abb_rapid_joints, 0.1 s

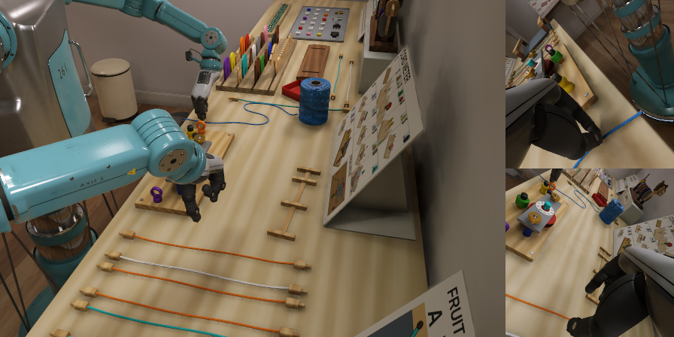R joints -4 81 1 119 96 -53 -30, 389 -340 153, 0 0 -100, 62 79 0, 25, tips 15 19 124, 15 75 125, 7 43 74. L joints 67 48 -86 83 112 -66 -91, 423 217 21, 0 0 -100, 40 92 0, 0, tips 15 -43 122, 17 -51 124, 6 -45 63. Torso joints 325. Base. Camera 376 -909 643, 14 79 -59, 98 -18 -1
T_ROB_R: MoveAbsJ [-3.9,80.8,1.0,118.5,95.6,-53.0,-30.4], vmax, fine, tool0;
T_ROB_R: g_MoveTo 24.9;
T_ROB_R: Set_thumb [15.2,19.0,124.2];
T_ROB_R: Set_index [15.3,74.8,125.2];
T_ROB_R: Set_middle [6.6,43.1,74.4];
T_ROB_L: MoveAbsJ [67.3,47.7,-85.9,83.2,111.8,-66.1,-90.9], vmax, fine, tool0;
T_ROB_L: g_MoveTo 0.0;
T_ROB_L: Set_thumb [15.1,-43.5,122.2];
T_ROB_L: Set_index [16.8,-51.4,123.5];
T_ROB_L: Set_middle [6.5,-44.8,63.4];
Set_torso [325.4];
Set_base [0.0,0.0,0.0];

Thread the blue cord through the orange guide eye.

T_ROB_R: MoveAbsJ [-3.9,80.8,1.0,118.6,95.6,-53.0,-30.4], vmax, fine, tool0;
T_ROB_R: g_MoveTo 24.7;
T_ROB_R: Set_thumb [15.1,18.9,124.2];
T_ROB_R: Set_index [15.4,74.2,125.2];
T_ROB_R: Set_middle [6.6,43.1,74.5];
T_ROB_L: MoveAbsJ [67.0,47.5,-85.9,82.8,111.7,-65.9,-91.1], vmax, fine, tool0;
T_ROB_L: Set_thumb [15.1,-42.6,124.2];
T_ROB_L: Set_index [16.9,-52.3,125.4];
T_ROB_L: Set_middle [6.5,-44.0,74.0];
Set_base [-0.2,0.0,0.0];
